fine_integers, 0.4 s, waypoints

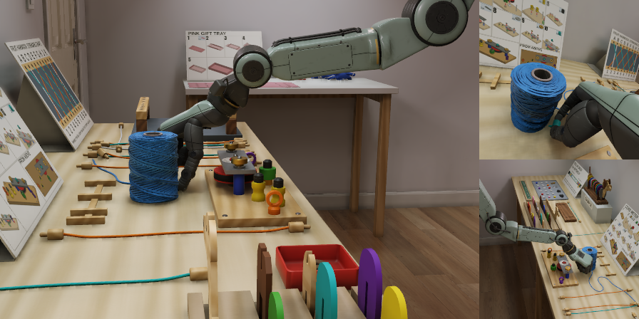R 726 60 19, 10 23 -97, 92 -40 0, 2, tips 20 40 148, 21 71 150, 8 53 83, -13 49 74. Camera 514 1228 318, 7 -97 -21, -100 -8 1
72556,5953,1935,-24979,-16293,-3231,240,1952,4038,14846,2130,7105,14984,804,5272,8321,-1344,4931,7385

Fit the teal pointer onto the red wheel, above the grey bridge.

72427,5706,2866,-24981,-16289,-3232,0,1966,4321,14773,2118,6799,14898,796,5259,8288,-1341,4949,7349
